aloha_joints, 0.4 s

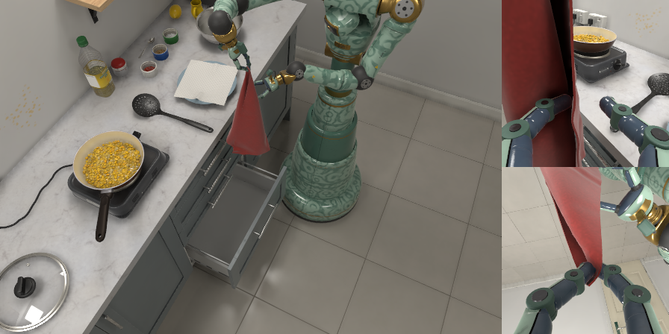R joints 88 44 -62 73 104 -106 -140, 445 -196 1291, -8 40 -91, -99 7 11, 0, tips 0 1 96, 0 8 99. L joints 24 -9 -52 92 -14 -38 116, 411 -203 1145, 75 -63 -21, -64 -77 0, 18, tips 0 15 96, 0 -14 97. Torso joints 580. Camera 1258 266 2193, -47 -27 -84, -45 89 -3
[0.418, -0.149, -0.913, 1.614, -0.238, -0.671, 2.027, 0.22, 0.000, 0.015, 0.096, 0.000, -0.014, 0.097, 1.543, 0.767, -1.077, 1.267, 1.809, -1.857, -2.442, 0.00, 0.000, 0.001, 0.096, 0.000, 0.008, 0.099, 0.580]

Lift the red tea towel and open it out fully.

[0.417, -0.150, -0.914, 1.614, -0.240, -0.670, 2.027, 0.11, 0.000, 0.010, 0.096, 0.000, -0.009, 0.097, 1.543, 0.767, -1.077, 1.267, 1.810, -1.857, -2.442, 0.00, 0.000, 0.019, 0.085, 0.000, -0.023, 0.079, 0.580]
